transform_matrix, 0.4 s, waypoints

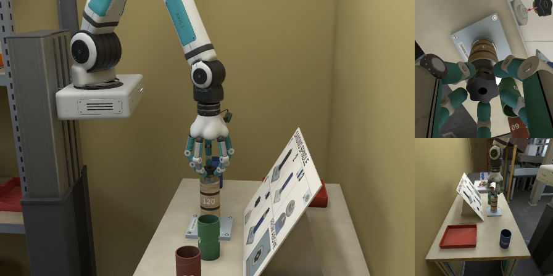R 388 -206 182, 0 0 -100, 6 -100 0, 43, tips 0 -30 146, 29 -9 147, 17 24 147, -17 24 147, -28 -9 147. Camera 393 -1379 619, -1 96 -29, 100 0 -2
matrix: 0.998 0.061 0.001 0.388 0.061 -0.998 -0.001 -0.206 0.001 0.001 -1.000 0.182; gripper: 0.043; thumb: 0.000 -0.030 0.146; index: 0.029 -0.009 0.147; middle: 0.017 0.024 0.147; ring: -0.017 0.024 0.147; little: -0.028 -0.009 0.147

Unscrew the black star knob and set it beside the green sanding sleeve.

matrix: 0.707 -0.707 -0.001 0.388 -0.707 -0.707 0.000 -0.205 -0.001 0.001 -1.000 0.182; gripper: 0.044; middle: 0.018 0.023 0.147; ring: -0.018 0.024 0.147
